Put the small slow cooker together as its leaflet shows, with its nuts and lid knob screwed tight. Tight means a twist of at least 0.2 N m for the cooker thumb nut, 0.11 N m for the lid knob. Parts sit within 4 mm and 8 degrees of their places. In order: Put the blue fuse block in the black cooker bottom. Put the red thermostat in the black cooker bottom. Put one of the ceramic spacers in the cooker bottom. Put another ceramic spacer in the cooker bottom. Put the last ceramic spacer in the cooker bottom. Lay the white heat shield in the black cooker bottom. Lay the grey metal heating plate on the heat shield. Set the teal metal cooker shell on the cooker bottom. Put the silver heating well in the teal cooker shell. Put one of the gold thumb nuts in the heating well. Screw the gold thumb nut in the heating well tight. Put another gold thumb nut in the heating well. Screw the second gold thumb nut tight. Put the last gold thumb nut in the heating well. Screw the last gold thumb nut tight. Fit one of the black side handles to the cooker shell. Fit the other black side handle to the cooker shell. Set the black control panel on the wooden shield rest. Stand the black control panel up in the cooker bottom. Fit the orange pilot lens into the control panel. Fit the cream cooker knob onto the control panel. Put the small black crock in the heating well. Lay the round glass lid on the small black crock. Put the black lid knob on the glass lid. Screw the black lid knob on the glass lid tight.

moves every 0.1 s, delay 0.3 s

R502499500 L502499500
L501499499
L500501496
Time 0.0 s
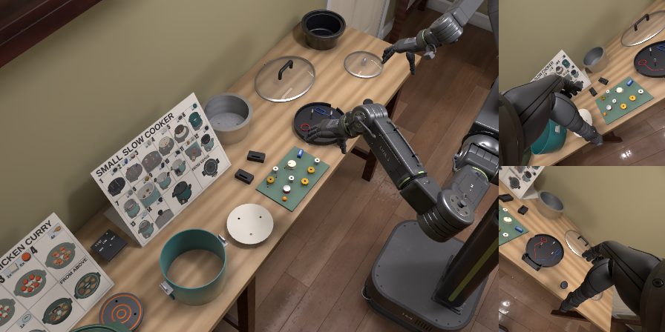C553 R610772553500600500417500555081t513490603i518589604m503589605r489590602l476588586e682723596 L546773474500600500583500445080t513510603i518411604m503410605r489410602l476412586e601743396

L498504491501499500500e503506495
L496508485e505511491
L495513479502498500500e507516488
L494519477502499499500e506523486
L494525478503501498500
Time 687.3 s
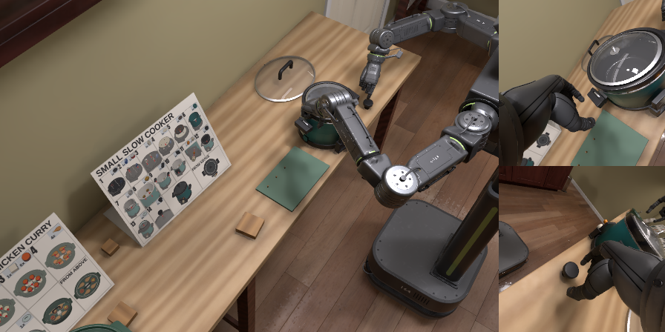C553 R604836589500600501465501406031t513509605i513569605m505536563r492534556l482533550e679788637 L543802522500600500549500413022t513485605i513437605m505464562r492466555l482467550e588772436

R499515484e491507494
R500518487e493506495
R501518492
R501516496
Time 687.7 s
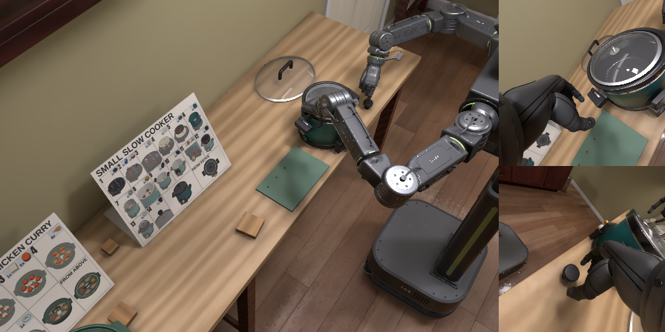C553 R604839586500600500465500406031t513509605i513569605m505536563r492534556l482533550e678790636 L543802522500600500549500413022t513485605i513437605m505464562r492466555l482467550e588772436

R501511499
R501506500
hold
hold
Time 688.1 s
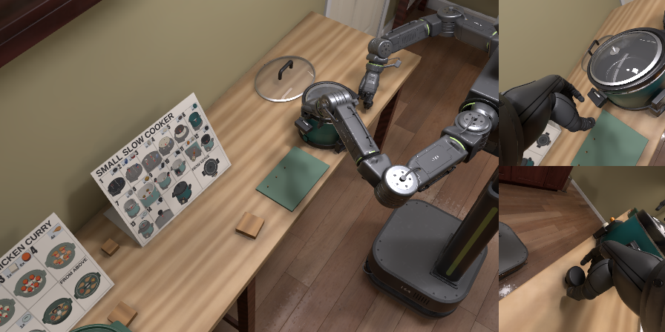C553 R604844584500600500465500406031t513509605i513569605m505536563r492534556l482533550e677791635 L543802522500600500549500413022t513485605i513437605m505464562r492466555l482467550e588772436

hold
Rt500503500i500497500
Rt500505500i500495500
Rt500505500i500495500
Rt500504500i500495500
Rt500504500i500495500
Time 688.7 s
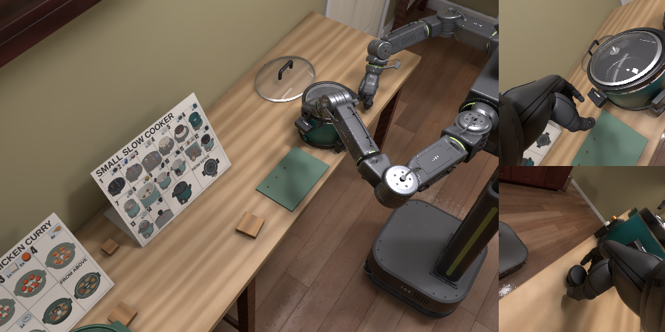C553 R603845584500600500465500406030t513510605i513568605m505536563r492534556l482533550e677792635 L543802522500600500549500413022t513485605i513437605m505464562r492466555l482467550e588772436

Rt500504500i500495500
Rt500504500i500498500
Rt500507499i500494499m500500499r500500499
Rt501514497i502486497m500500497r500500497l501501498
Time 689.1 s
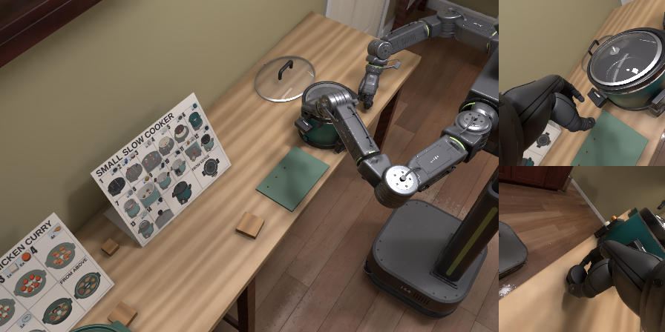C553 R603845584500600500465500406022t513515605i513562605m505536563r492534556l482533550e677792635 L543802522500600500549500413022t513485605i513437605m505464562r492466555l482467550e588772436

Rt502521494i503479494
Rm500500497
Rt501521494i502478493m500500497r500500498l500500498
Rr500500498
Rt502520495m500500497r500500498l500500498
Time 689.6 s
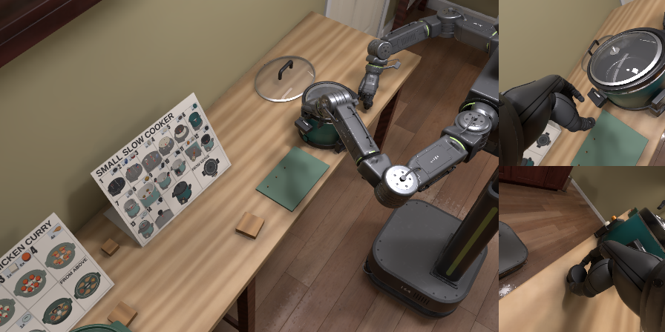C553 R603845584500600500465500406019t513517604i514561605m505536560r492534553l482534548e677792635 L543802522500600500549500413022t513485605i513437605m505464562r492466555l482467550e588772436

hold
Rm500500497r500500498l500501498
hold
hold
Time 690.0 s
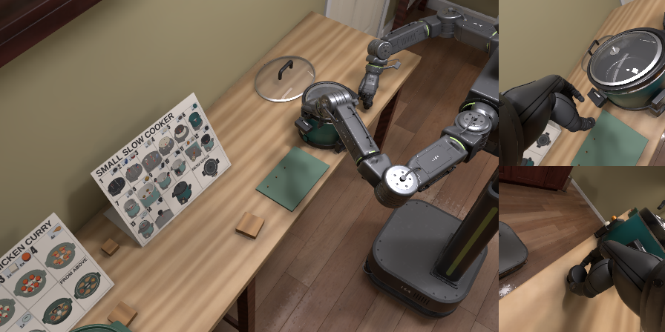C553 R603845584500600500465500406019t513517604i513561605m505537556r492534551l482534546e677792635 L543802522500600500549500413022t513485605i513437605m505464562r492466555l482467550e588772436

Ri503479494m500501498r500501498l500501498
hold
R501499499
hold
Rr500501499
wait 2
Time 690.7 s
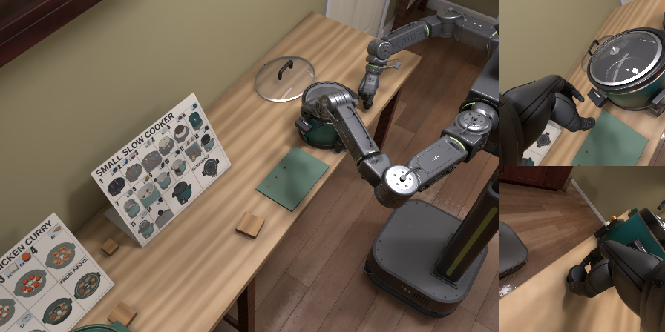C553 R603845584500600500465500406019t513517604i513561605m505537553r492535548l482535543e677792635 L543802522500600500549500413022t513485605i513437605m505464562r492466555l482467550e588772436

R500487500
R497473500500501500500
R492456500500503500500
R486444499500506500500
R479438496500509500500e482467497
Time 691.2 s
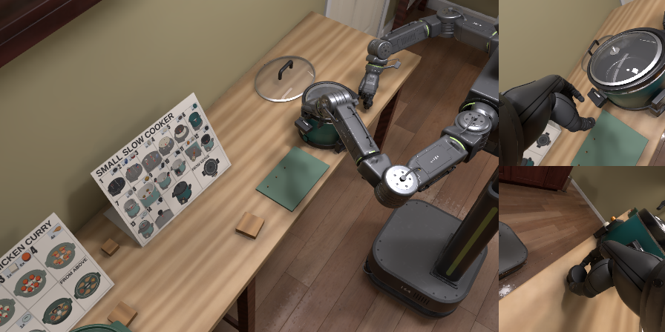C553 R603842584500600500465500406019t513517604i513561605m505537553r492535547l482535543e677790635 L543802522500600500549500413022t513485605i513437605m505464562r492466555l482467550e588772436

R473437491500512500500
R468439486500514500500
R465442481500517500500
R462445476500519500500
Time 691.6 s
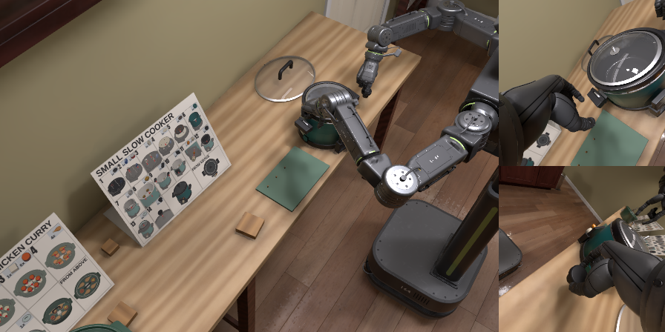C553 R597824583500600500457500410019t513517604i513561605m505537553r492535547l482535543e672781635 L543802522500600500549500413022t513485605i513437605m505464562r492466555l482467550e588772436

R460449472500520501500
R458453469500522501500e466466470
R457457465500523501500e466465465
R457461463500524501500e466466460
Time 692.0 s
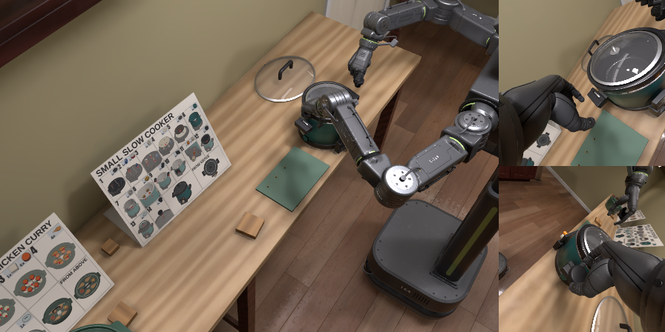C553 R585806576501600500441501420019t513517604i513561605m505537553r492535547l482535543e662771629 L543802522500600500549500413022t513485605i513437605m505464562r492466555l482467550e588772436

R457467462500524501500e468468456
R459476464500524502500e470475455
R462486468500523502500
R472501476500519502500
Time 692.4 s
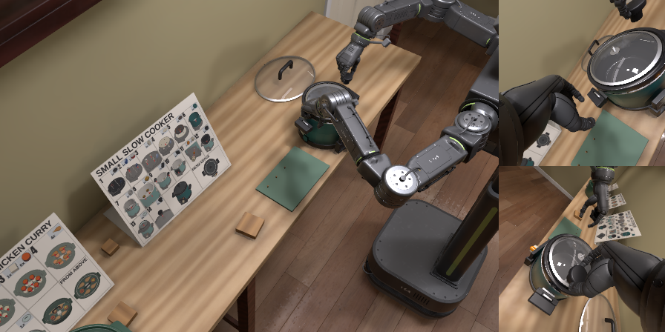C553 R571794565501600500422501437019t513517604i513561605m505537553r492535547l482535543e652760617 L543802522500600500549500413022t513485605i513437605m505464562r492466555l482467550e588772436

R483513485500513501500
R492514493
hold
R500504500
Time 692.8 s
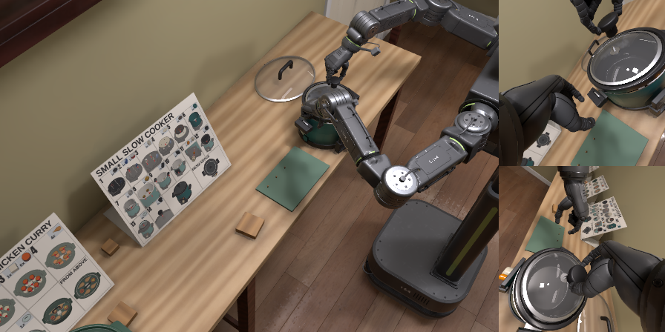C553 R560792556501600499411501455019t513517604i513561605m505537553r492535547l482535543e645756605 L543802522500600500549500413022t513485605i513437605m505464562r492466555l482467550e588772436

R502501500500501501500
hold
R502500500t501521495r499501500
hold
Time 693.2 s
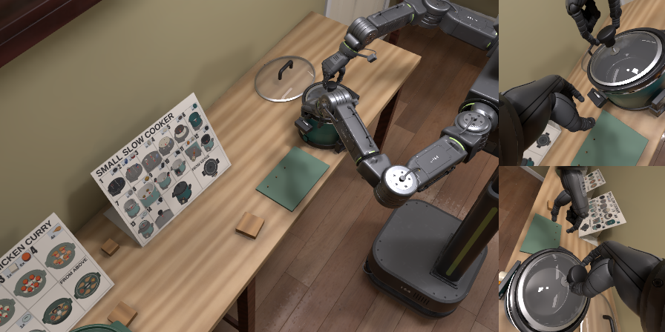C553 R559794555500600499409500458019t513517604i513561605m505537553r492535547l482535543e644757605 L543802522500600500549500413022t513485605i513437605m505464562r492466555l482467550e588772436

hold
hold
hold
hold
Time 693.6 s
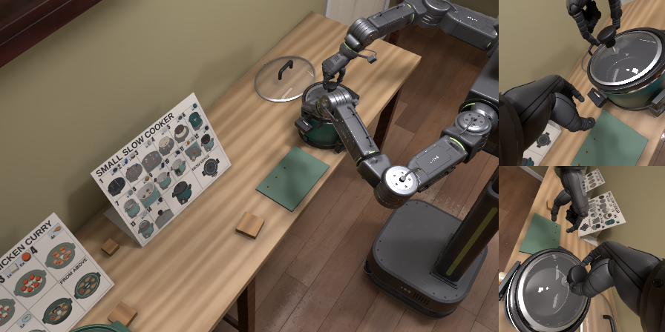C553 R559795555500600499409500458019t512517605i513560605m505537553r491536547l482535543e644757605 L543802522500600500549500413022t513485605i513437605m505464562r492466555l482467550e588772436

R502500500501500500500
R502502500
R502504500
R502505500501500500500
R502506501
R502506501
R502506500
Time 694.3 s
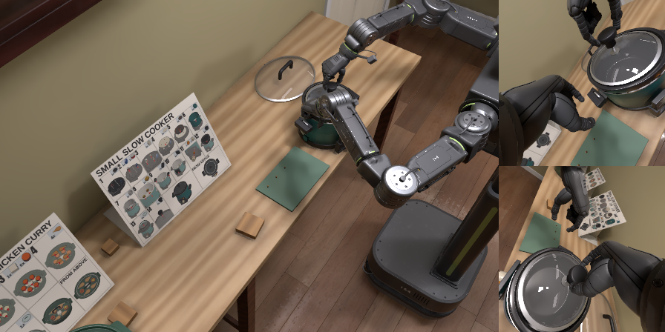C553 R559795555500600500409500458019t512517605i513560605m505537553r491536547l482535543e644757605 L543802522500600500549500413022t513485605i513437605m505464562r492466555l482467550e588772436

R502506500
R502506500
R502506500
R502505501
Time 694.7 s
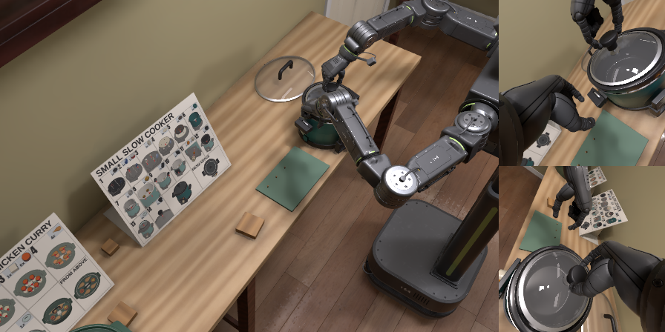C553 R559798555500600501409500458019t512517605i513560605m505537553r491536547l482535543e644758605 L543802522500600500549500413022t513485605i513437605m505464562r492466555l482467550e588772436

hold
hold
hold
R502499500
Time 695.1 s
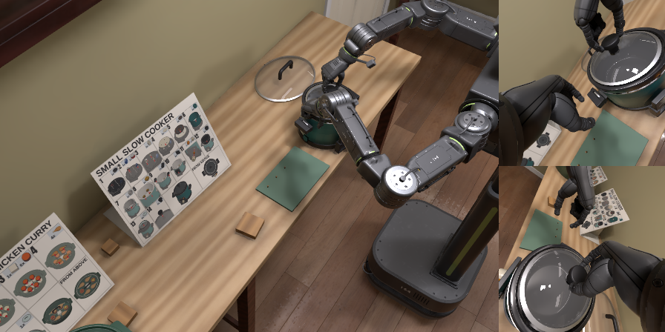C553 R559799555500600501409500458019t512517605i513560605m505537553r491536547l482535543e644759605 L543802522500600500549500413022t513485605i513437605m505464562r492466555l482467550e588772436

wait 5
Rt501510498i501491498m500500501r500500501l500500501
Rt500497500i500503500m500500502
Rt499495500i502505500r500499502l500499502
Rt493497500i507503500m500500502
Rt487501500i513498500m500500502r500500502
Rt484506500i515494500r500500502l501500501
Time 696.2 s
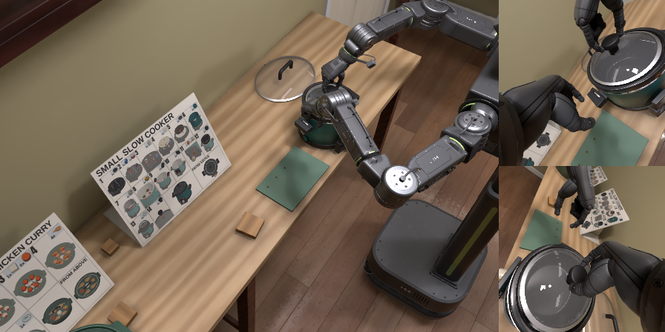C553 R559799555500600501409500458022t512515605i513562605m505537554r491536548l481535543e644759605 L543802522500600500549500413022t513485605i513437605m505464562r492466555l482467550e588772436

Rt488508500i510492500m500500502
Rt498511500i503490499l501500501
Rt507515500i495486498
Rt512517499i491484496r500500501l500500501
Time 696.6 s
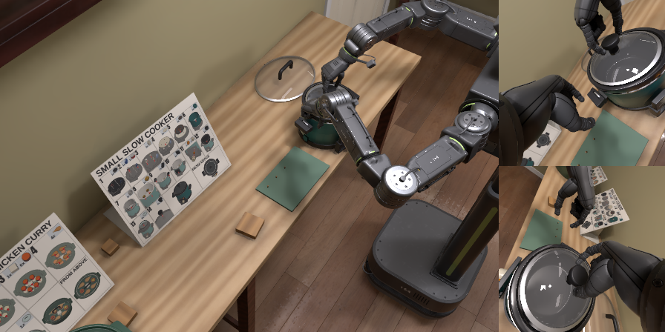C553 R559799555500600501409500458019t496517605i529559605m505537556r491535551l482534545e644759605 L543802522500600500549500413022t513485605i513437605m505464562r492466555l482467550e588772436

Rt514512500i492488496
Ri492488496m500500501
Rt514511499
Rt514512498i492488495
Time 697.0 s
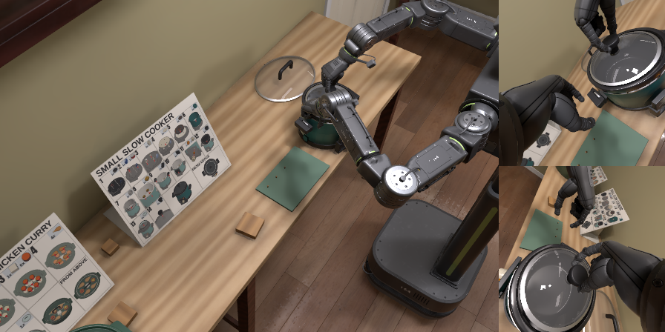C553 R559799555500600501409500458010t497523605i528554605m505537557r491535552l482534546e644759605 L543802522500600500549500413022t513485605i513437605m505464562r492466555l482467550e588772436

Rt515514497i491488495
Rt515515496i491487495
Rt514516495i493486495
R502500501i495484495
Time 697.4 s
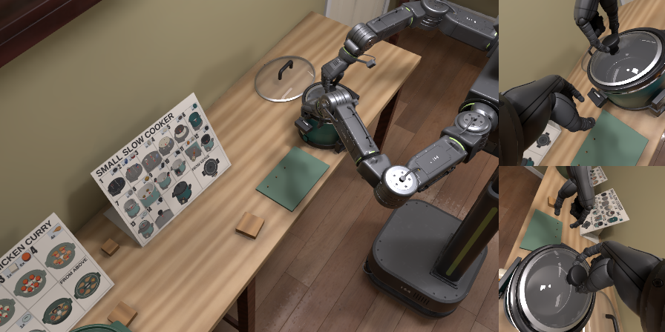C553 R559799555500600501409500458015t502519605i524557605m505537558r491535552l482534546e644759605 L543802522500600500549500413022t513485605i513437605m505464562r492466555l482467550e588772436

Rt509519495
Rt502500500i496501500
Rt501497500i498504500
Rt499496500i498505500
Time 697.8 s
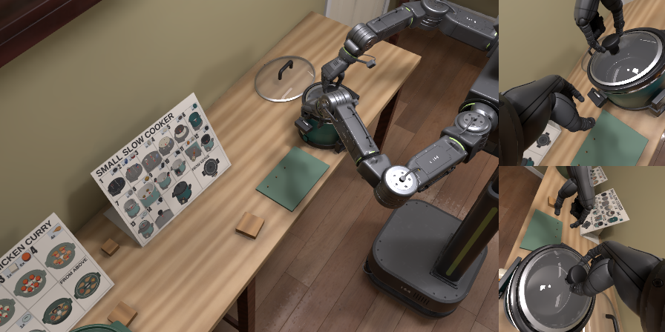C553 R559799555500600501409500458020t513516605i515560605m505537558r491535552l482534546e644759605 L543802522500600500549500413022t513485605i513437605m505464562r492466555l482467550e588772436

Rt495498500i503503500
Rt488500500i511500500
Rt483505500i517495500
Rt484508499i515493500
